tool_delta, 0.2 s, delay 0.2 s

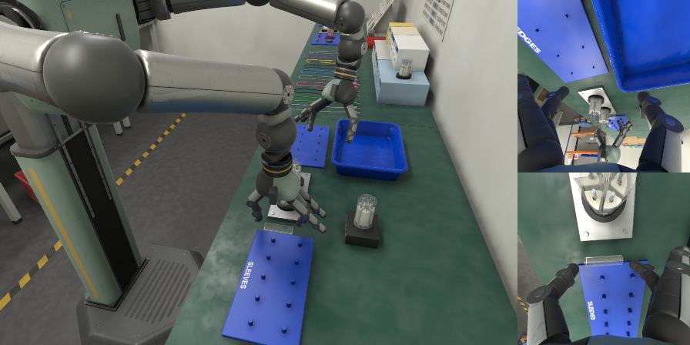R 31 523 553, 3 100 7, 97 -1 -23, 77, tips 0 -48 145, 23 98 133, 0 47 147, -23 101 131. L 191 462 845, -23 93 -30, 80 0 -60, 105, tips 0 62 145, 23 -102 129, 0 -61 147, -23 -102 129. Base. Camera 568, -2 58 81, 100 3 0

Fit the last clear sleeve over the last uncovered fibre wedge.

R500500506500500500493t500501500i500505496m500498500r500502498 L500500500500500500501t500500500i500500500m500499500r500500500 B500500500
